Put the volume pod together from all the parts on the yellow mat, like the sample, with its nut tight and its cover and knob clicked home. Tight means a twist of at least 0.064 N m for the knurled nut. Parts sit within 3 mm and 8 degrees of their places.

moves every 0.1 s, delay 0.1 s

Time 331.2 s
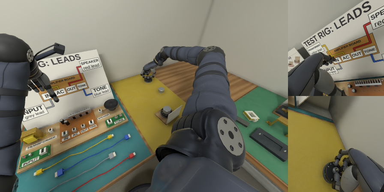C543 R505615425500600499403500523008t511531606i525563608m506544575r490541566l479540560e561547355 L402573336500600500578500438096t515512623i521394624m504394625r487393622l472396602e415576258

Rt494502500i504497500
Rt498503500i501496500
Rt502505499i498495499
Rt505507499i496493498
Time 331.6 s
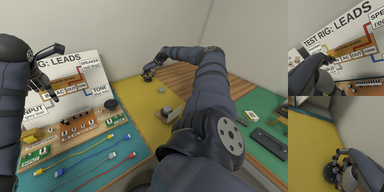C543 R505615425500600499403500523003t505533606i529559608m506544575r490541566l479540560e561547355 L402573336500600500578500438096t515512623i521394624m504394625r487393622l472396602e415576258

Rt506506499i496494498
hold
Rt504504499
hold
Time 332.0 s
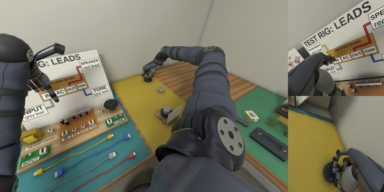C543 R505615425500600500403500523000t508536607i527557608m506544575r490541566l479540560e561547355 L402573336500600500578500438096t515512623i521394624m504394625r487393622l472396602e415576259

Rt504503498
Ri497497498
hold
Rt504504498
